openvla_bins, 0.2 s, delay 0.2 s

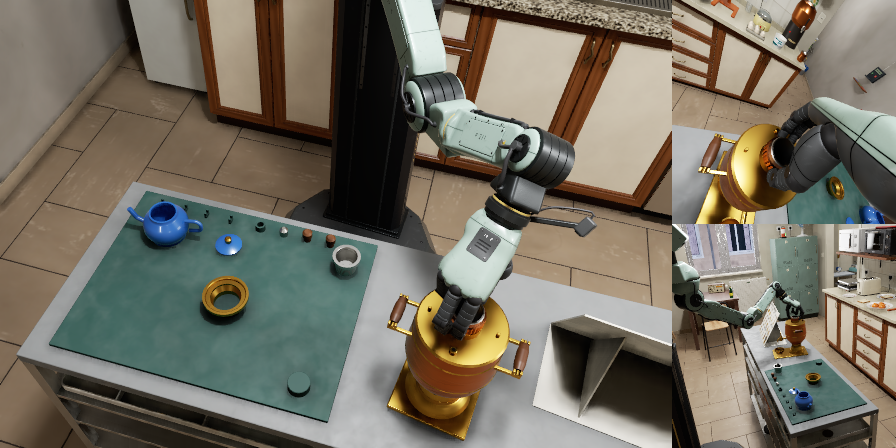R 203 135 948, -4 64 77, -67 56 -49, 54, tips 20 19 149, 31 92 150, 8 92 150, -13 52 67. Base. Camera 1093, 4 -64 -77

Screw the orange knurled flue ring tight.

129 128 128 127 153 159 87 128 128 128 128 128 128 128 128 128 128 128 128 128 128 128
